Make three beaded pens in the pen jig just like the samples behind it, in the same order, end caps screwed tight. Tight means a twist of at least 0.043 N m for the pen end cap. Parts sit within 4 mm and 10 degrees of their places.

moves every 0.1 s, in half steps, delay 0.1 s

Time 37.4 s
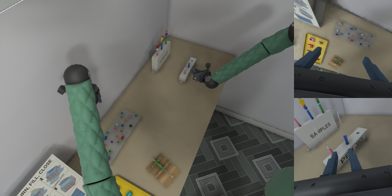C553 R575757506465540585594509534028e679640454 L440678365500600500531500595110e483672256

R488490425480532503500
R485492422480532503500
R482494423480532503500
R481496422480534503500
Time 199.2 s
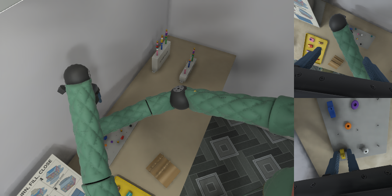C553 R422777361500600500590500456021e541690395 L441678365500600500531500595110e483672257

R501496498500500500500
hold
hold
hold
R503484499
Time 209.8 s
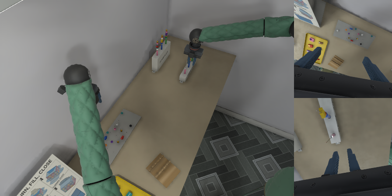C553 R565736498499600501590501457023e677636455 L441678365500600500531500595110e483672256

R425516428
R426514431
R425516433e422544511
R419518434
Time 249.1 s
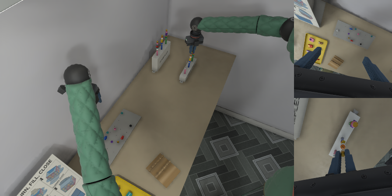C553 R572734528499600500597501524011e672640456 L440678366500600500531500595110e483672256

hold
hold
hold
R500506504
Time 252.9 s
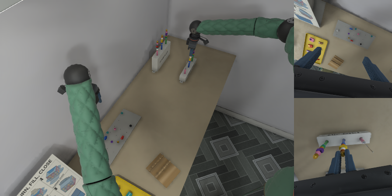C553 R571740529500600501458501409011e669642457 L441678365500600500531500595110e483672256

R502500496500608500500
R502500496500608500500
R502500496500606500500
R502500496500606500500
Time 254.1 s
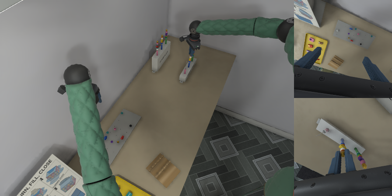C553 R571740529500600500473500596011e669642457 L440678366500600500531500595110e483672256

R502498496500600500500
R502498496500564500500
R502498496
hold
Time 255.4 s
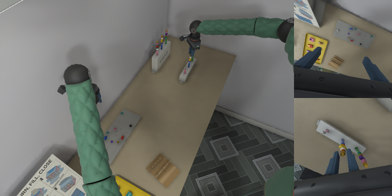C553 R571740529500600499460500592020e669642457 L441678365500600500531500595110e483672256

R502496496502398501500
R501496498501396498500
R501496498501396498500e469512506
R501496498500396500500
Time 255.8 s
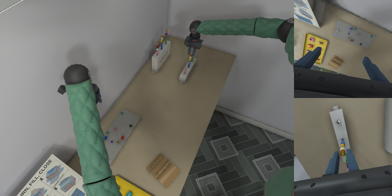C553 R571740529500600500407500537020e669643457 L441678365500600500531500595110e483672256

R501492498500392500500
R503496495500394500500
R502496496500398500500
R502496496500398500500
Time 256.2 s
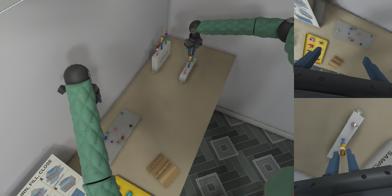C553 R571740529500600500408500460020e669642457 L440678366500600500531500595110e483672256

R502496496500398500500
R501496498500398500500
R501496498502398501500
R502496496502398501500
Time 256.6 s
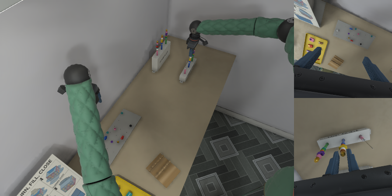C553 R571740529500600500463500407020e669642457 L441678365500600500531500595110e483672256

R504494497500396500500
R502494496501396498500
R501496498500396500500
R501496498500396500500
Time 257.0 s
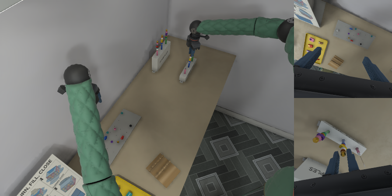C553 R571740529500600500540500408020e669642457 L441678365500600500531500595110e483672256

R501496498502398501500
R502496496502398501500
R502496496500396500500
R502494496500404500500e472514506
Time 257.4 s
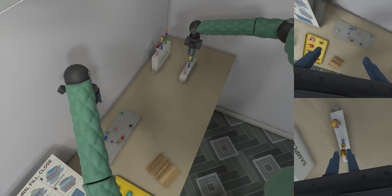C553 R571740529499600500593501463020e669643457 L440678366500600500531500595110e483672256

R502494496502442501500
R501494498502480501500
hold
R501496498500500500488
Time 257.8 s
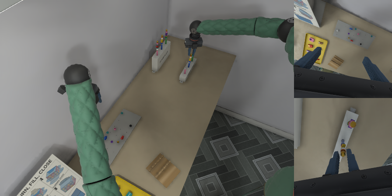C553 R571740529499600500600501509020e669642457 L441678365500600500531500595110e483672256

hold
hold
hold
R502494496500508500500
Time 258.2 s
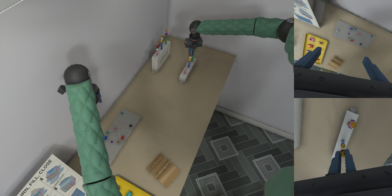C553 R571740529499600500600501509012e669642457 L440678366500600500531500595110e483672256

R502494496500544500500
R502496496500582500500
R502496496500600500500
R502496496500604500500
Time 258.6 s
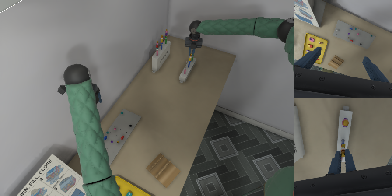C553 R571740529500600500597500477012e669642457 L441678366500600500531500595110e483672256

R501496498500604500500
R501496498500602500500
R501496498502602501500
R502496496502602501500
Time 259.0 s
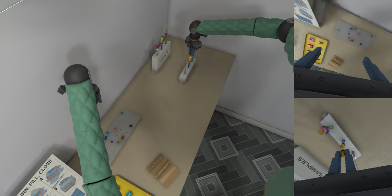C553 R571740529500600500552500415012e669643457 L441678365500600500531500595110e483672256

R502496496500602500500
R501496498500604500500
R501494498500604500500e472512506
R501494498500602500500
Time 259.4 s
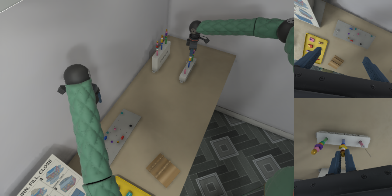C553 R571740529500600500476500403012e669643457 L441678365500600500531500595110e483672256

R501494498502604501500
R502496496502604501500
R502496496500604500500
R502496496499604502500
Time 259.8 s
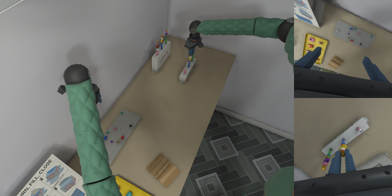C553 R571740529500600501415501447012e669642457 L440678366500600500531500595110e483672256

R502496496502602501500
R502496496500604500500
R501496498500604500500
R501496498500602500500
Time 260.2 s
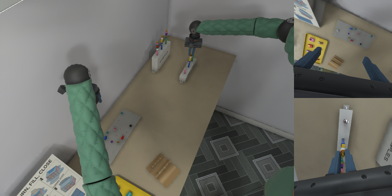C553 R571740529501600500403501524012e669642457 L441678365500600500531500595110e483672256

R502496496502604501500
R502496496502604501500
R503494499501606503500
R503494499500602500500
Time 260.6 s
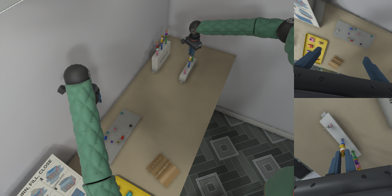C553 R571740529500600500448500585012e669643457 L440678365500600500531500595110e483672256

R501494498500604500500e472512506
R500496496502598501500
R501494498502558501500
R504496497500520500500
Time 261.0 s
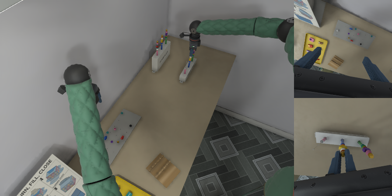C553 R571740529500600500522500598012e669642457 L441678366500600500531500595110e483672256

hold
hold
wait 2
R502494496
hold
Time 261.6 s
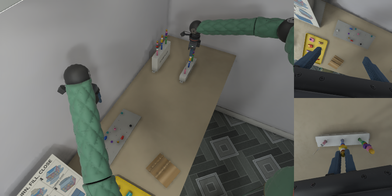C553 R571740529500600500530500595012e669642457 L441678366500600500531500595110e483672256

hold
R504494497500500500515
R502494496500500500508
R502494496
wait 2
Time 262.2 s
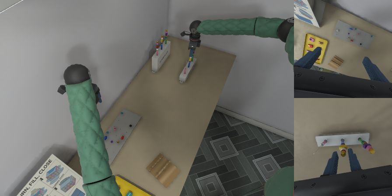C553 R571740529500600500530500595025e669642457 L441678365500600500531500595110e483672256

hold
R502496496500478500500
R502496496500436500500
R502494496502406501500
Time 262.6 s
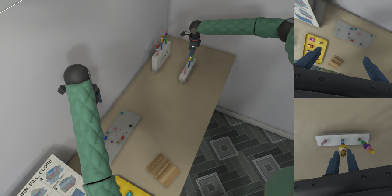C553 R571740529500600500524501597020e669642457 L441678366500600500531500595110e483672256

R501494498502396501500
R502496496501398498500
R502496496501398498500
R501496498500400500500
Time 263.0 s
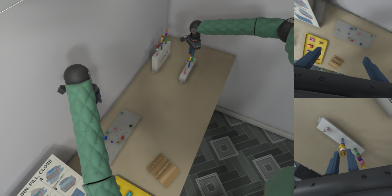C553 R571740529500600500451500587020e669642457 L441678365500600500531500595110e483672256

R503496499500396500500
R502496496500398500500
R502496496500398500500
R501494498500396500500
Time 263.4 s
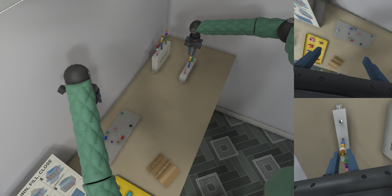C553 R571740529500600500404500528020e669642457 L441678366500600500531500595110e483672256

R501494498500398500500
R502496496500398500500
R502496496500398500500e472514506
R502496496502396501500
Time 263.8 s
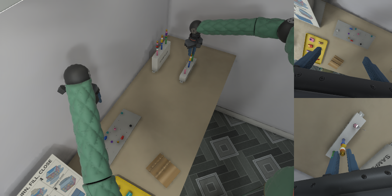C553 R571740529500600500413500451020e669642457 L441678365500600500531500595110e483672256

R499494497502396501500
R502496496501396498500
R502496496500398500500
R502496496500396500500
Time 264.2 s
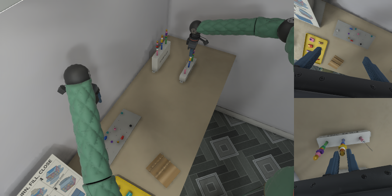C553 R571740529500600501472500404020e669642457 L441678365500600500531500595110e483672256

R501496498500396500500
R501496498502396501500
R502496496502396501500
R502494496501398498500
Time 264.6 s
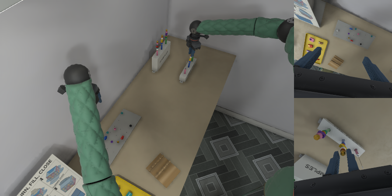C553 R571740529499600500549501413020e669642457 L441678366500600500531500595110e483672256

R502494496501396498500
R501494498500396500500
R503496499500396500500e475512505
R502496496502422501500
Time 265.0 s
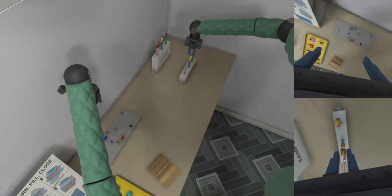C553 R571740529500600500596500473020e669643457 L441678365500600500531500595110e483672256

R499492497502460501500
R504496497500488500500
hold
R502496496500502500488
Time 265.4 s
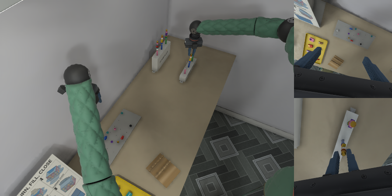C553 R571740529500600500600500510020e669642457 L441678365500600500531500595110e483672256

hold
hold
hold
hold
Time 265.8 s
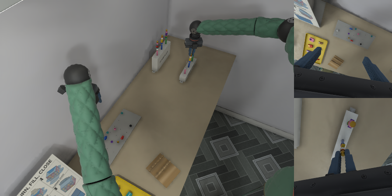C553 R571740529500600500600500509011e669642457 L441678366500600500531500595110e483672256

hold
R501494498500524500500
R501494498500564500500
R501496498500594500500
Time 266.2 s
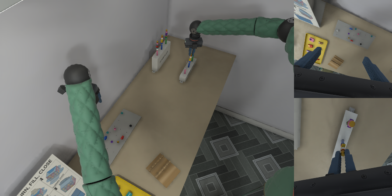C553 R571740529500600500600500502011e669642457 L441678366500600500531500595110e483672256

R502496496502602501500
R502496496502602501500
R501496498500602500500
R501496498499604502500
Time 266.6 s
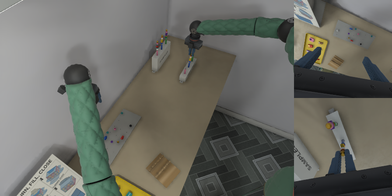C553 R571740529500600501575501434011e669642457 L441678365500600500531500595110e483672256

R502496496500604500500
R502496496500604500500
R501496498500602500500
R501494498502602501500
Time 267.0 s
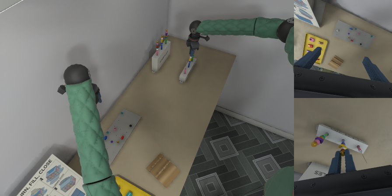C553 R571740529500600500506500400011e669642457 L441678366500600500531500595110e483672256

R502494496502602501500
R504494497500602500500
R504496497500604500500e472514506
R502496496500602500500
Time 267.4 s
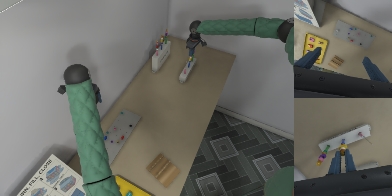C553 R571740529500600500433500425011e669642457 L441678366500600500531500595110e483672256

R501494498500602500500
R501496498500602500500
R501496498502602501500
R502496496502604501500
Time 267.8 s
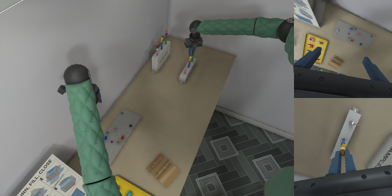C553 R571740529500600500400500494011e669642457 L441678365500600500531500595110e483672256

R502494496500604500500
R502494496500602500500
R501496498502602501500
R501496498502602501500
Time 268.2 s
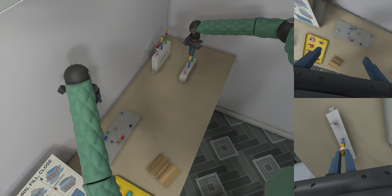C553 R571740529501600500426501567011e669642457 L441678366500600500531500595110e483672256

R502496496500602500500
R502496496500604500500e475512505
R502496496502604501500
R501494498502582501500
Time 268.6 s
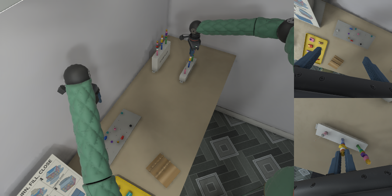C553 R571740529500600499493501600011e669642457 L441678365500600500531500595110e483672256

R501494498500540500500
hold
R502494496
hold
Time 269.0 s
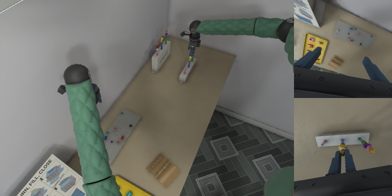C553 R571740529500600499531500595011e669642457 L441678366500600500531500595110e483672256

R502494496502500501514
R501494498502500501509
hold
hold
